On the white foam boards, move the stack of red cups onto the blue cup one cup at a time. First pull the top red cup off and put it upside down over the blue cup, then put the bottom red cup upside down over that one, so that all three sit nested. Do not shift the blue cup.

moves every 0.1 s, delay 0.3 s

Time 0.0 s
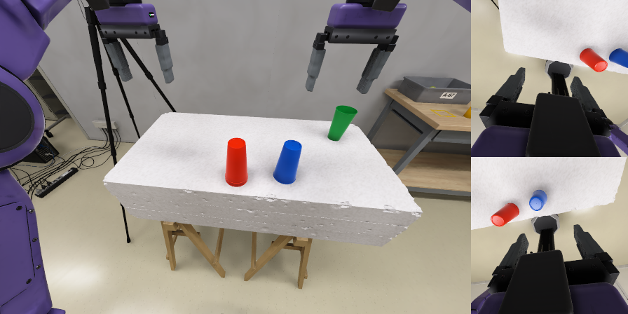C542 R549536338499600502600502490094e563515263 L444532353499600501599501487094e441515278

hold
Re504501501
Re510503503
Re515504505
Re517506507
Re517507507
Re516508508
R498500500e515508508
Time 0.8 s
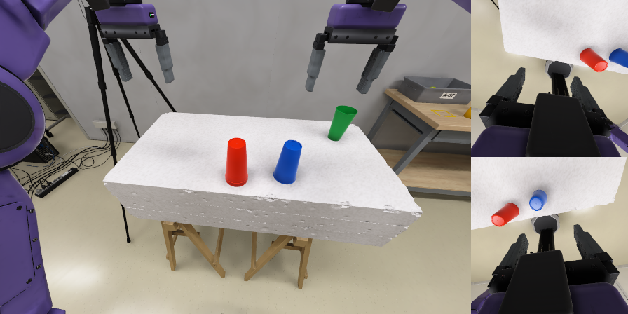C542 R549536338499600502600502490094e565516264 L444532353499600501599501487094e441515278

R492502501502500500500
R485504502505500499500
R476507504508500499500
R468508504510500499500
R466509504510500500500
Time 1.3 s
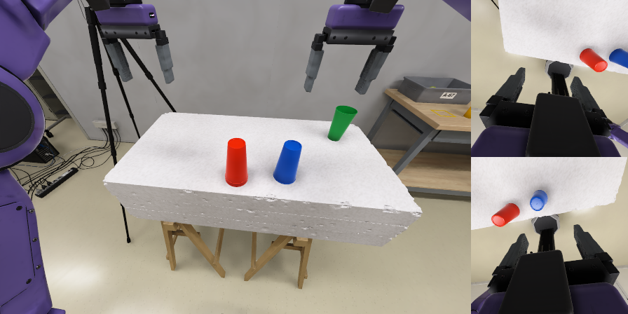C542 R548536338499600503599502490094e571519267 L444532353499600501599501487094e441515278

R467509504509500500500e505506505
R469510504508499499500e508518519
R466512505508499498500e508533535
R460514506509500499500
R455516506510501500500
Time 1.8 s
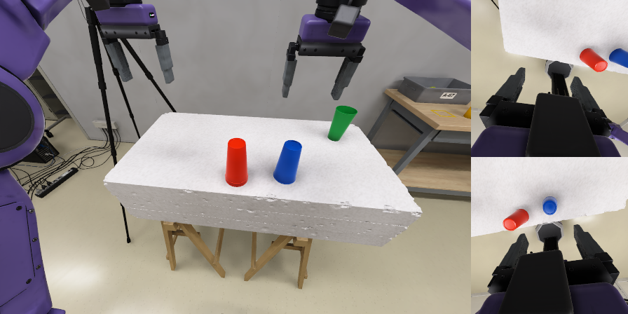C542 R536540340500599515600501490094e575520267 L444532353499600501599501487094e441515278

R451518506511501501500
R449521504510500500500
R450523504508500500500
R454526504507500500500
R459528505505500500500
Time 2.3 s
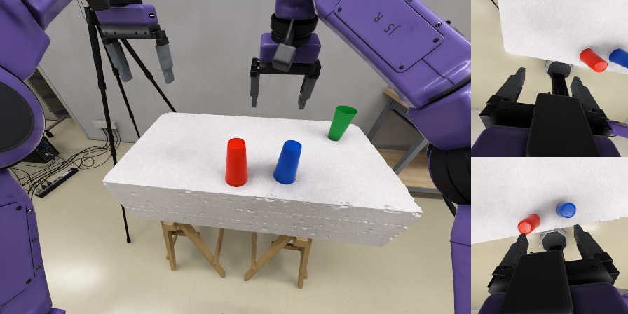C542 R519546342502596527600500490094e574534282 L444532353499600501599501487094e441515278

R466531505504500500500
R473532504
R481531503502500500500
R489528502
R495521501
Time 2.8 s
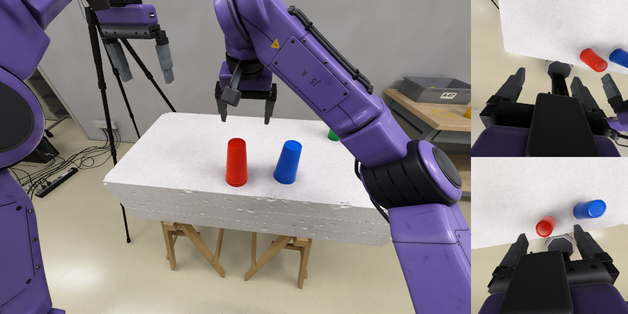C542 R503557345503594535600501490094e563548292 L444532353499600501599501487094e441515278

hold
hold
hold
R500500500
hold
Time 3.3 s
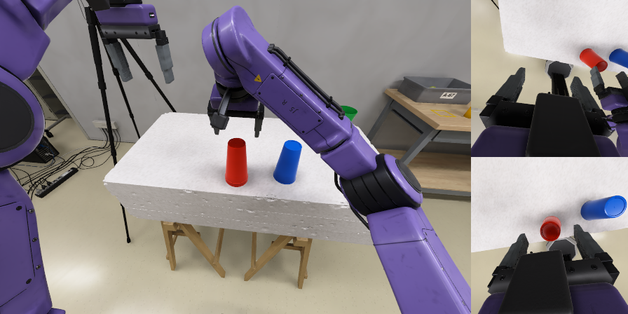C542 R499566345503593536600501490094e560559295 L444532353499600501599501487094e441515278

R500500500500498500500
R500501500500493500500
R500503500501487500500
R500505501502482500500
R500507501502478500500
R501509501502476500500
R501510500502474500500
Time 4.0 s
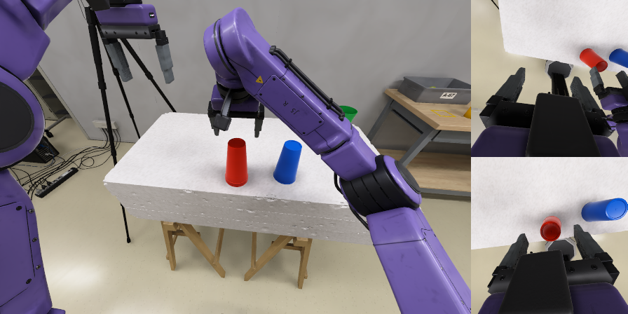C542 R499566345501593536600501496094e561560295 L444532353499600501599501487094e441515278

R500513499502474501500
R499516499503474501500
R499519500502474501500
R499521500502474501500
R499522500502475501500
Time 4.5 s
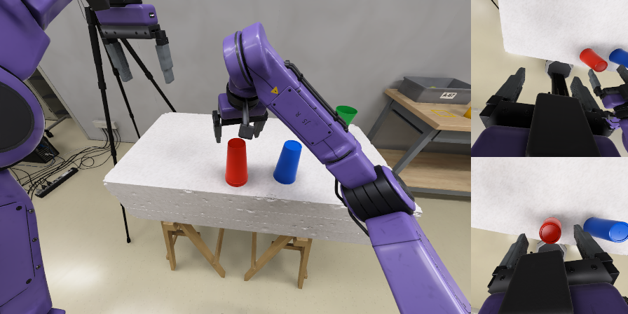C542 R498570345488592537596501529094e565568297 L444532353499600501599501487094e441515278

R498522500502475501500
R499522499502477501500
R500520499501480501500
R500517500501485501500
R500512500501490501500e507509498
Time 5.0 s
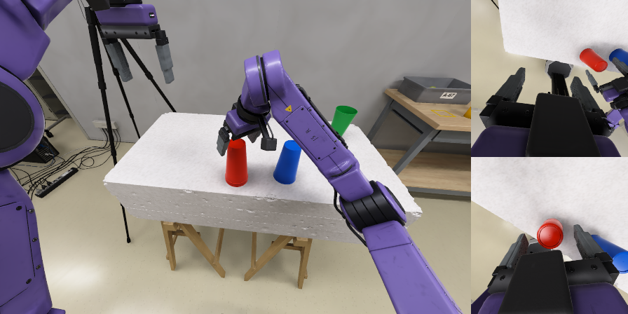C542 R498578344474591533579500561094e569580297 L444532353499600501599501487094e441515278

hold
R500503500500498500500
hold
hold
R500500500500500500497
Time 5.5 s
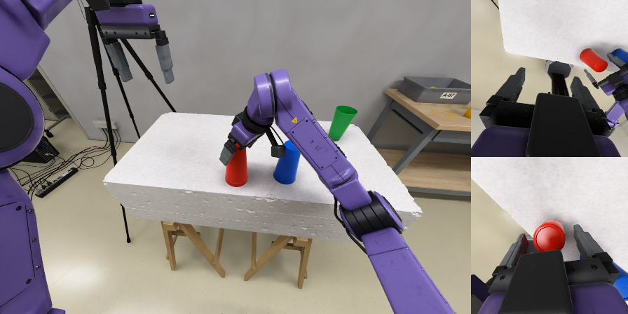C542 R498584344466590529565500576094e572586296 L444532353499600501599501487094e441515278

hold
R500500499500500500497
hold
R500500500500500500497
R500500500
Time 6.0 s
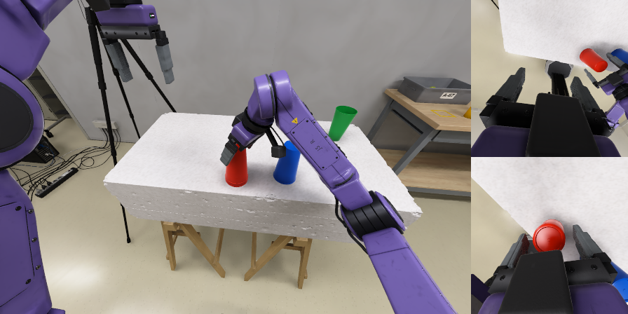C542 R498585344466590528565500576091e572586296 L444532353499600501599501487094e441515278

R500500500500500500497
hold
R500500500500500500497
hold
R500500500500500500497
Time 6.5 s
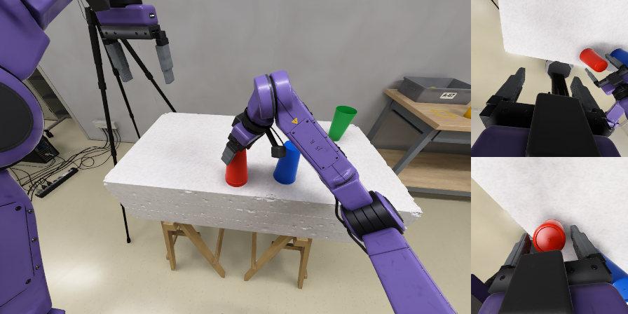C542 R498585344466590528565500576082e572586296 L444532353499600501599501487094e441515278

hold
R500500500500500500497
hold
R500499500500500500497
hold
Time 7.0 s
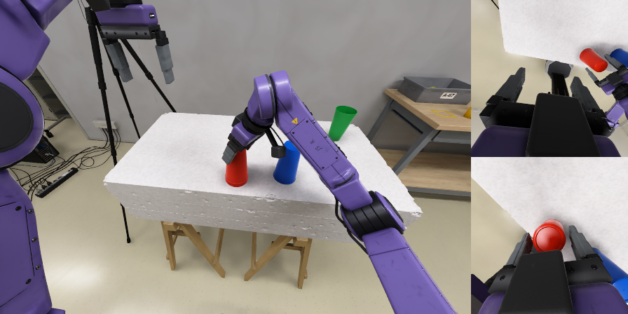C542 R498585344466590528565500576076e572586296 L444532353499600501599501487094e441515278

R500499499500500500497
hold
R501500500500500500497
hold
R500500500500500500497
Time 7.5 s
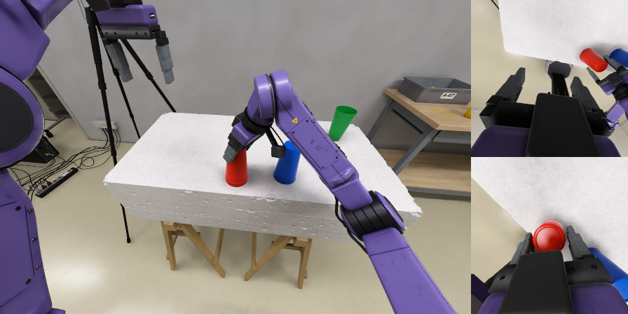C542 R498585344466590528565500576067e572586296 L444532353499600501599501487094e441515278

R500500500
R500500500500500500497
hold
R500500500500500500497
hold
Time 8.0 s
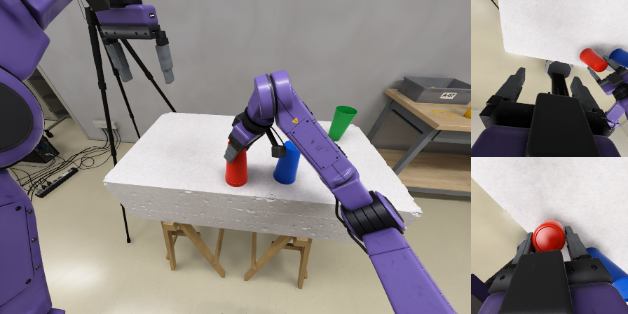C542 R498585344466590528565500576061e572586296 L444532353499600501599501487094e441515278

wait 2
R500497500
R500494500
R500490499
R500488499
R500490499
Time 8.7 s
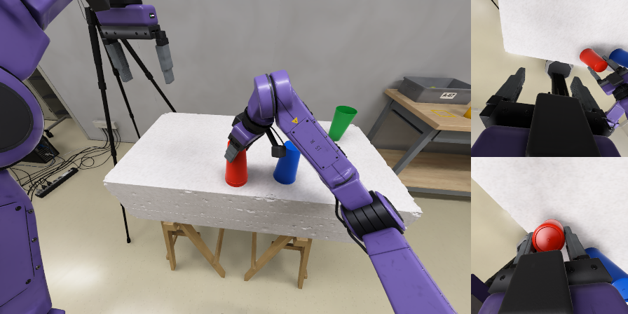C542 R498584344466590528565500576057e572586296 L444532353499600501599501487094e441515278

hold
hold
hold
hold
R500495500
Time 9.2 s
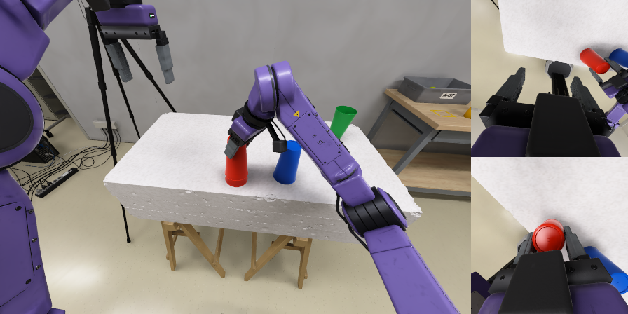C542 R498581344466590528565500576057e572583296 L444532353499600501599501487094e441515278

R500490500
R500483501
R500479501e501479501
R500474500
R500470500
R500467499e499469498
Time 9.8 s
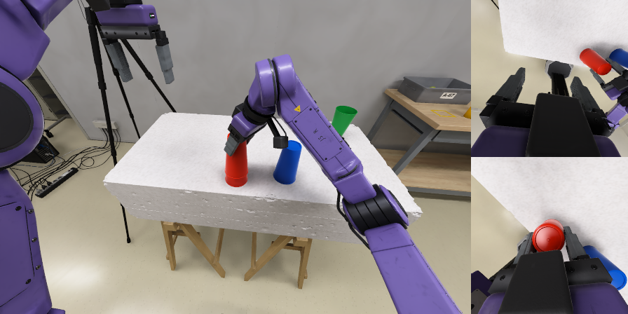C542 R498578344466590528565500576057e571581296 L444532353499600501599501487094e441515278

R501466498
R501465498
R500463499e497465494
R501462500
R504462501
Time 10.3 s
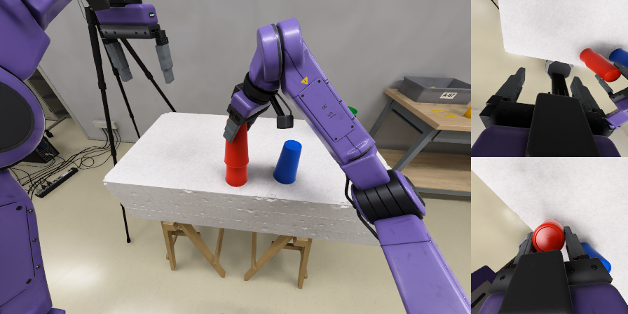C542 R498565344467590528565500576057e571569296 L444532353499600501599501487094e441515278

R514465501e505469491
R525471501e516474489
R535480501
R540487501
R541492502
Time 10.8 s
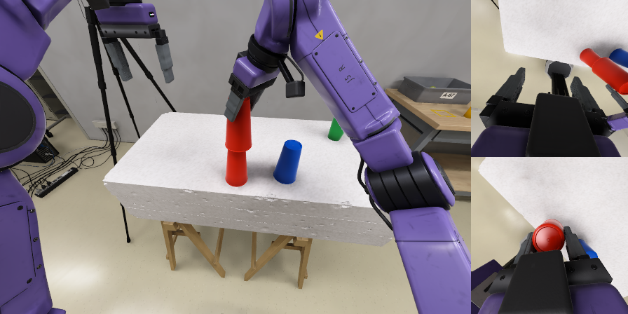C542 R500551344467590528565500576057e570556294 L444532353499600501599501487094e442515278

R540495503e529496490
R539496503
R539497502
R538500501
R537503501
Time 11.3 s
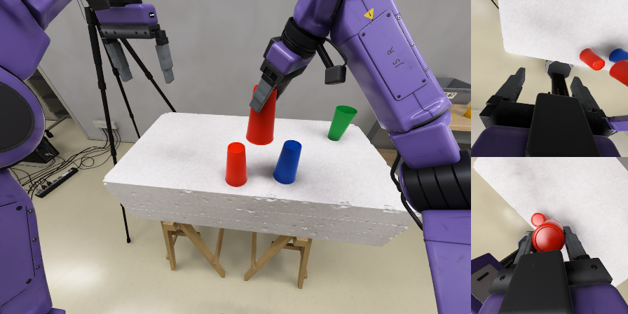C542 R515546345466590528565500576057e579551290 L444532353499600501599501487094e441515278

R534505502
R532506502
R528507502
R524507501
R519509501
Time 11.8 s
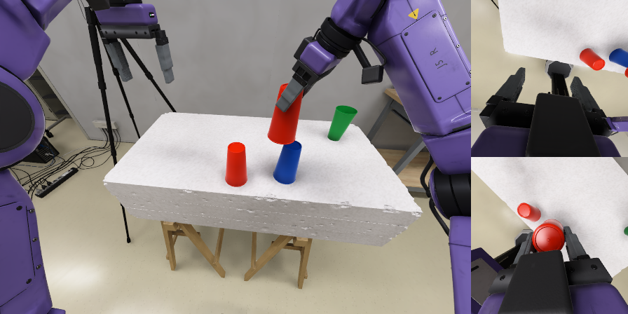C542 R530547346466590529565500576057e590552286 L444532353499600501599501487094e441515278

R514510501
R508508501
hold
hold
hold
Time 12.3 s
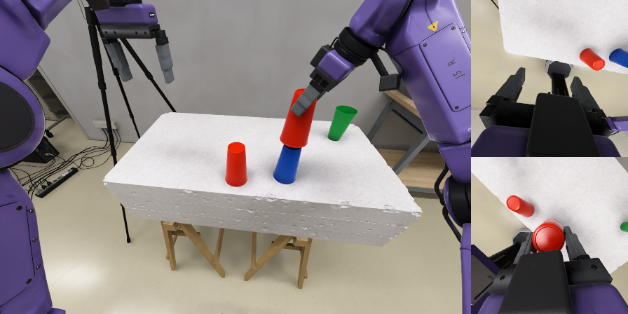C542 R538550346466590528565500576057e596555284 L444532353499600501599501487094e441515278

R499505499
R499509499
R500517500
R500523502
R500529502
R500533502
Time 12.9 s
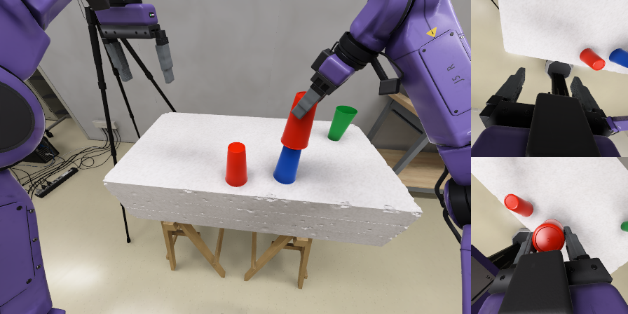C542 R539552346466590528565500576057e598556284 L444532353499600501599501487094e441515278

R501536500
R502538499
R501537499
R500535499
R499531499
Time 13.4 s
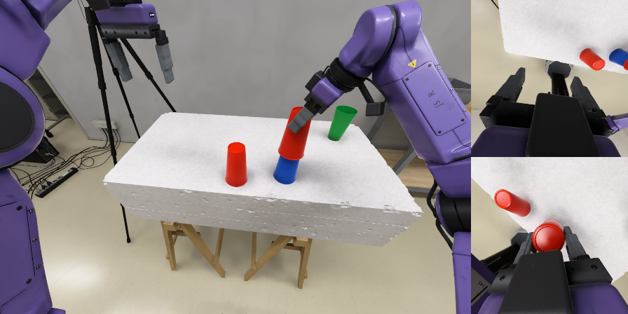C542 R539563347466590529565500576057e601565284 L444532353499600501599501487094e441515278

R499528499
R499523500
R499520500
R500516500
R500512500
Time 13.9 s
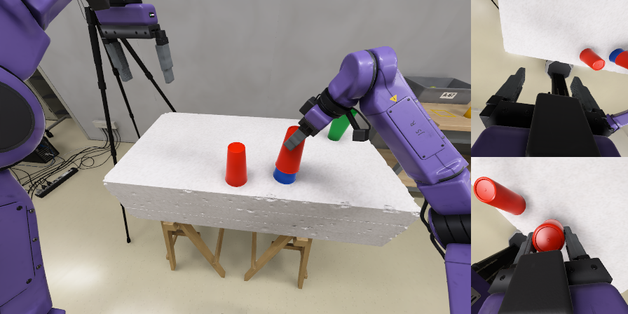C542 R539577347466590529565500576057e604575283 L444532353499600501599501487094e441515278

R500509500
R500506500
hold
hold
hold
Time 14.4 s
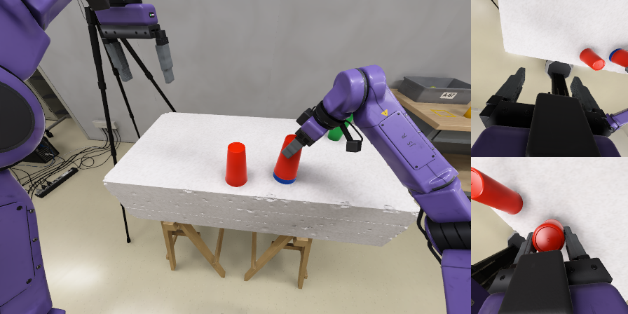C542 R539583347466590528565500576057e605579282 L444532353499600501599501487094e441515278

hold
hold
R500500500500500500537
hold
hold
R500500500
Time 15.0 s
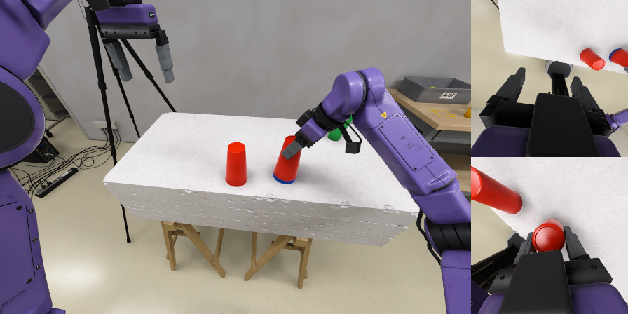C542 R539584347466590528565500576057e605580282 L444532353499600501599501487094e441515278

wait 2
R500494500
R499488501
R498480501
R498476500
R499471498
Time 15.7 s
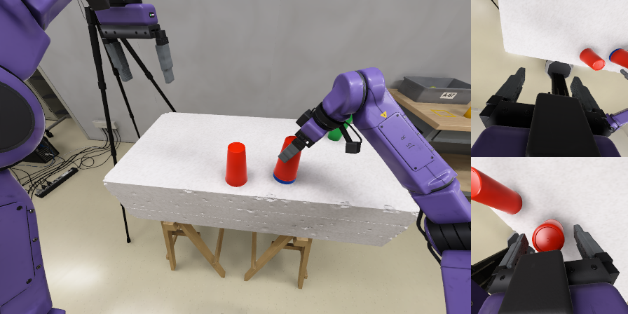C542 R539584347466590528565500576094e605580282 L444532353499600501599501487094e441515278

R499467497
R492467498
R484470499
R472476498
R463482498
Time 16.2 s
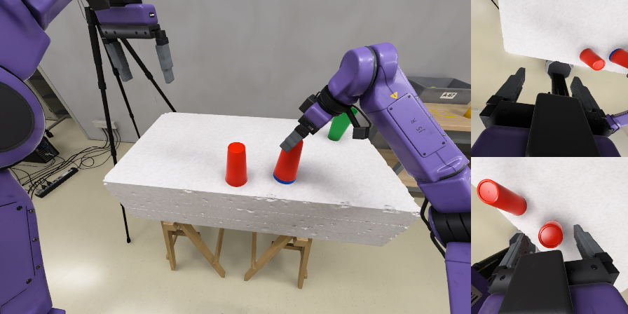C542 R538573347466590528565500576094e603573283 L444532353499600501599501487094e441515278

R457488496
R454492496
R453497496
R452500496
R452504496
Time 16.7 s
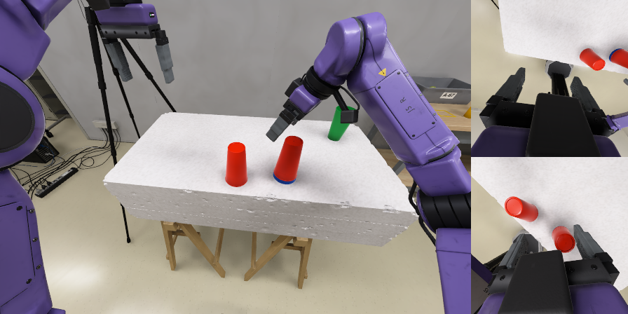C542 R526565346466590528565500576094e595565287 L444532353499600501599501487094e441515278

R452506496
R455511496
R460516497
R471524498
R481530500
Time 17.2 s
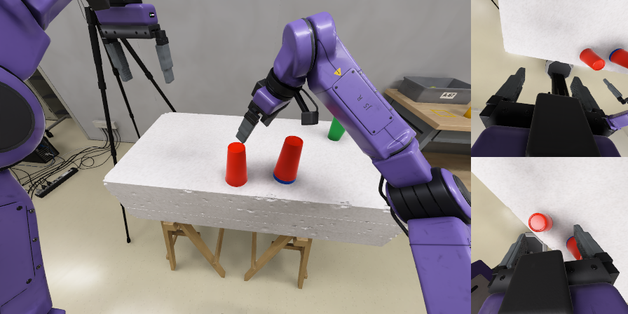C542 R507565345467590528565500576094e583564292 L444532353499600501599501487094e441515278

R491534500
R496535500
R499533499
R500530499
R500525499
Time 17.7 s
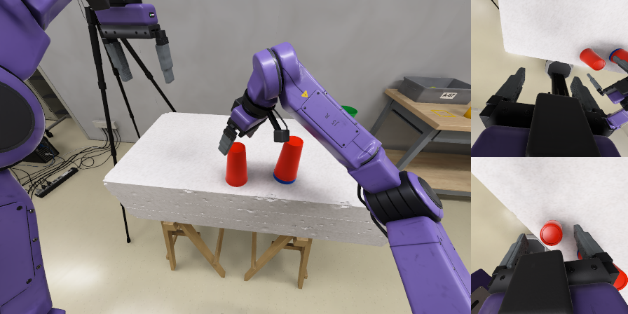C542 R497576344467590528565500576094e577569295 L444532353499600501599501487094e441515278

R501521500
R501513500
R501507500
R500502500
hold
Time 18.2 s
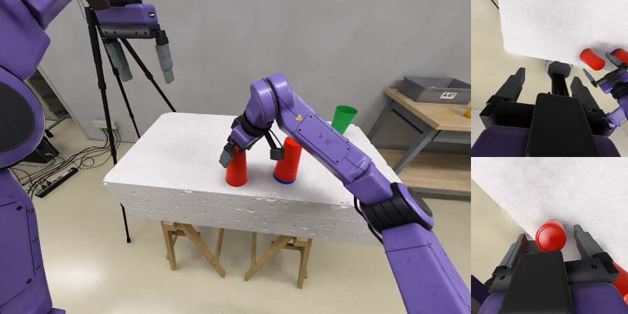C542 R497587344466590528565500576094e579578295 L444532353499600501599501487094e441515278

hold
R500500500500500500497
hold
R500500500500500500497
hold
R500500500500500500497
